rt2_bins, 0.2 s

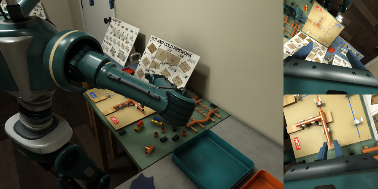R 370 -269 75, 22 41 -89, 89 -46 1, 22. L 416 1 511, 0 0 -100, 0 100 0, 110. Base. Camera -301 -658 683, 70 43 -58, 53 -85 1

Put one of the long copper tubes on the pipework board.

0 134 117 134 128 128 107 205 128 128 128 128 128 128 0 128 128 128
